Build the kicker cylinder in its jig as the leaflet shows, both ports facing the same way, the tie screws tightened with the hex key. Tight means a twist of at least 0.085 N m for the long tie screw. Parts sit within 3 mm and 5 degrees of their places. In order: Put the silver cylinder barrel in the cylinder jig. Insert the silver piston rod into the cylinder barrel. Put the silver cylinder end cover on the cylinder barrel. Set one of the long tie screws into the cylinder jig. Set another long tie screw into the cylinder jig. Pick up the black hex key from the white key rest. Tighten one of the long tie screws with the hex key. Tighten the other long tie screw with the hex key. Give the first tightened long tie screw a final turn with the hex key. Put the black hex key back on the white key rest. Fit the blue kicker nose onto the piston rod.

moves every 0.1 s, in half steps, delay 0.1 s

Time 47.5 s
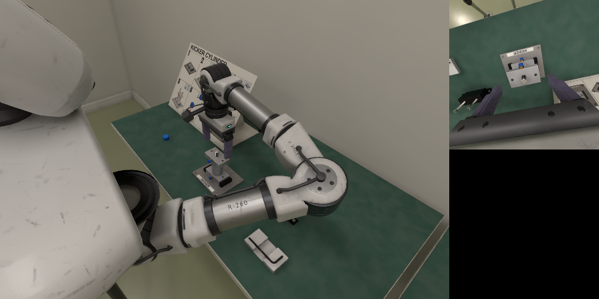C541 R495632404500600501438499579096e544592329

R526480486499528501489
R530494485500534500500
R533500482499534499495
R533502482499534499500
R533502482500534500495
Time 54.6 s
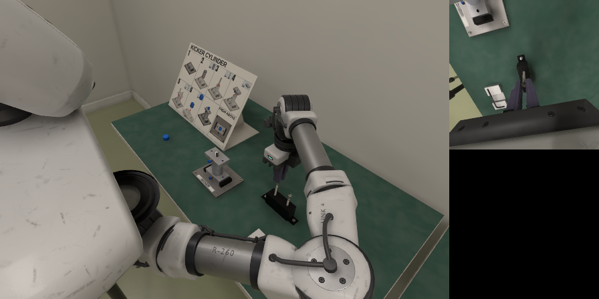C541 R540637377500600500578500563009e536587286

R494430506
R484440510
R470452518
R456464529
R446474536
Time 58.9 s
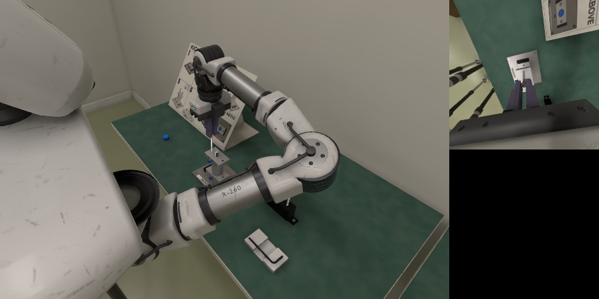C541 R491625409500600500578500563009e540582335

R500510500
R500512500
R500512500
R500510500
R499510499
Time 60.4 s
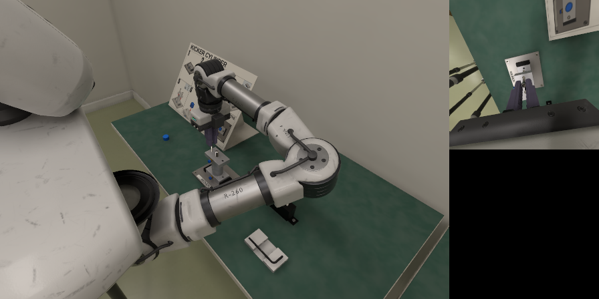C541 R491634410500600500578500563009e541585335

R500510500
R501512501
R501512501
R500512500
R499510499
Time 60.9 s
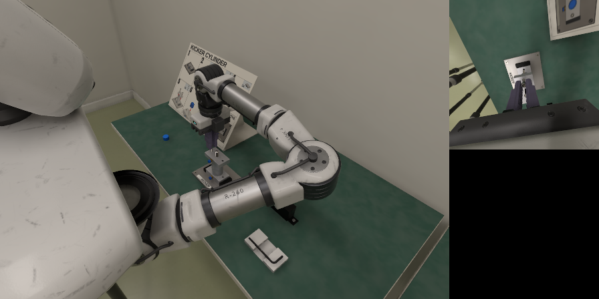C541 R491637410500600500578500563009e541587335

R499510499
R500510500
R500508500
R500506500
R500504500
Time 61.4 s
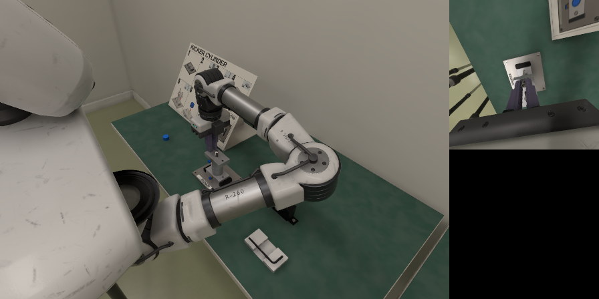C541 R490640409500600500578500563009e542588335

R500502500
R500502500
hold
hold
R500502500
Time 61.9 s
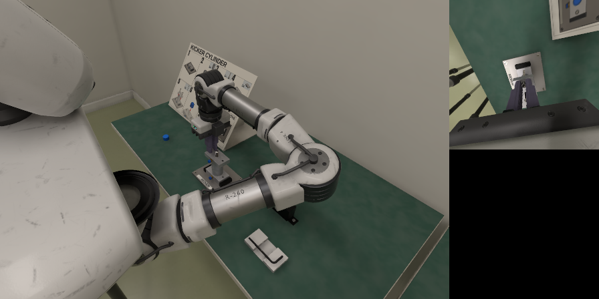C541 R491641409500600500578500563009e542588335

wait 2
R500502500500516500500
R500502500500532500500
R500502500500536500500
R500502500500536500500
R500502500500536500500
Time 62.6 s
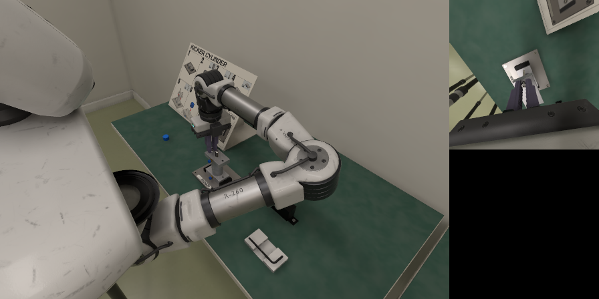C541 R491641409500600500590500544009e541586335

R500502500500538500500
R500502500500538500500
R500502500500536500500e503510503
R499502499500536500500e510526504
R499502499500536500500
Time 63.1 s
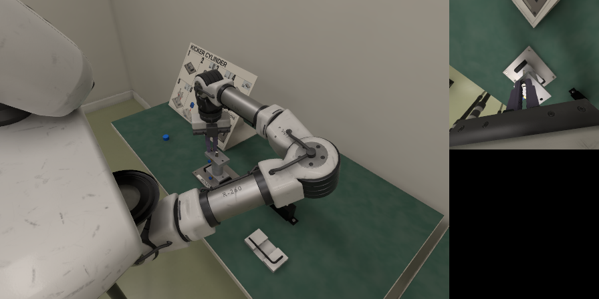C541 R491641409500600500599500511009e541584334

R500502500500536500500
R501502499499538501500
R501502499499538501500
R500502500500536500500e497494497
R500502500500536500500e503508500
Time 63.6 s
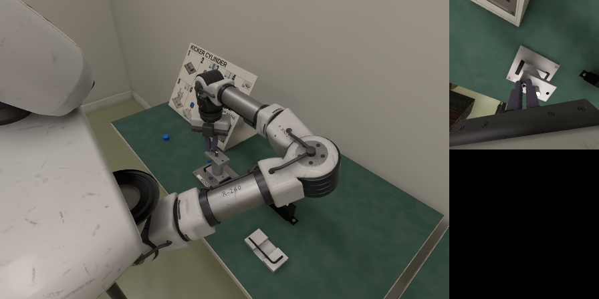C541 R491641409500600500597500476009e540583334

R500502500500536500500e507520504
R499502499500536500500
R499502499500536500500
R500502500500536500500
R500502500500536500500e497494500
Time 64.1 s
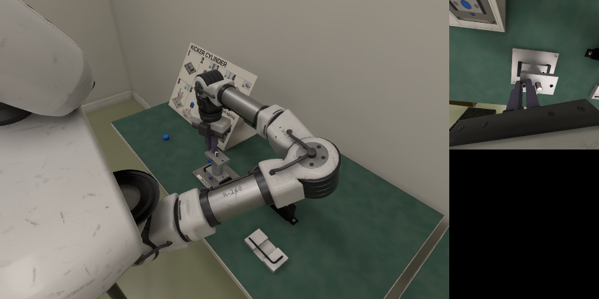C541 R491641409500600500583500445009e541584334

R500502500500538500500e503510503
R500502500500538500500e506520506
R500502500500536500500
R499504499500536500500e500500500
R499504499500536500500
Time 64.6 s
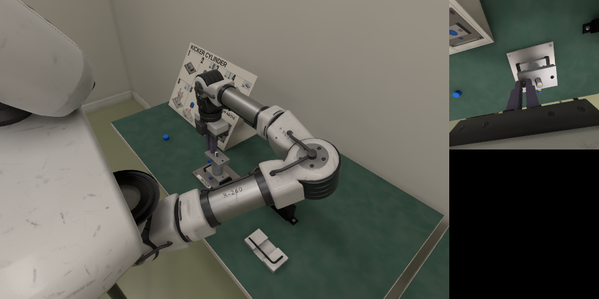C541 R490641409500600500559500419009e541585334

R499504499499536501500
R499502499499536501500e500504503
R500502500500536500500e506520506
R500502500500536500500
R500502500500536500500
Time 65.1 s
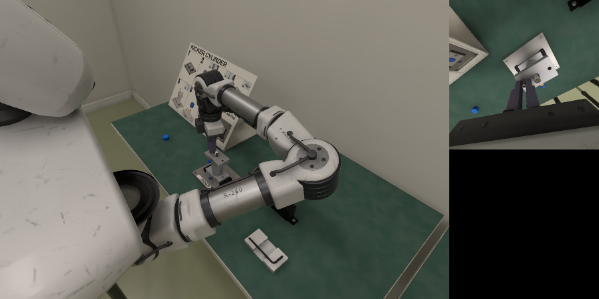C541 R490641409500600500528500404009e541585334

R499502499500538500500e497494500
R499502499499538501500
R497502500499536501500e501506504
R499502501500536500500e506518506
R500502500500536500500
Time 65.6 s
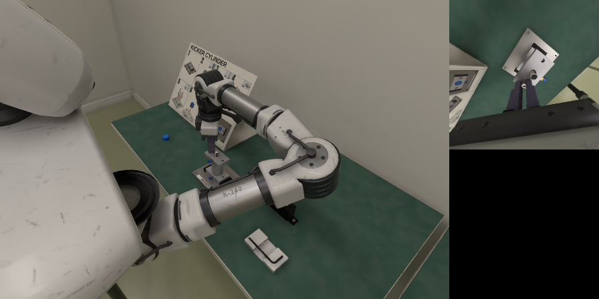C541 R490641409500600500493500400009e541584334

R500502500500536500500
R500502500500536500500e497494500
R499502499500536500500
R500502500500536500500
R500502500500534500500
